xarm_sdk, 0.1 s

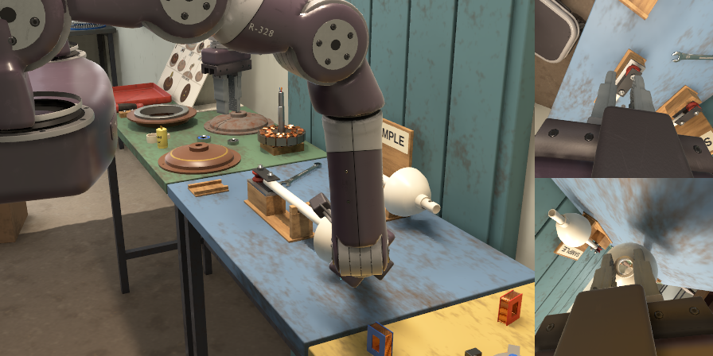R 515 13 886, 38 80 -47, -69 -10 -72, 25. L 400 450 1034, 0 0 -100, 87 50 -1, 21. Camera 125 -855 1368, 25 90 -35, 96 -27 -2
right.set_servo_cartesian([515.4, 13.3, 886.5, -123.5, 30.7, -44.0])
right.set_gripper_position(229)
left.set_servo_cartesian([399.6, 450.5, 1033.8, -179.7, 0.1, 120.0])
left.set_gripper_position(190)

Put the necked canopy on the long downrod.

right.set_servo_cartesian([514.5, 19.3, 885.2, -123.5, 30.8, -44.0])
right.set_gripper_position(1)
left.set_servo_cartesian([399.5, 450.3, 1033.9, -179.7, 0.0, 119.9])
